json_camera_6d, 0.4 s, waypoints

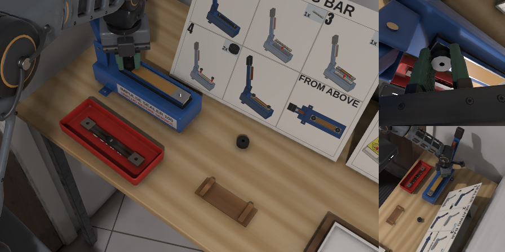R -130 -143 986, -2 57 82, 99 -9 8, 23. Camera 815, 2 -58 -81
{"arm": {"position": [-0.130, -0.143, 0.986], "rotation": [-0.121, -0.814, 0.568, 0.993, -0.089, 0.083], "gripper": 0.023}}

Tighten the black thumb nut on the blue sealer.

{"arm": {"position": [-0.130, -0.142, 0.985], "rotation": [-0.716, -0.581, 0.387, 0.697, -0.578, 0.424], "gripper": 0.038}}
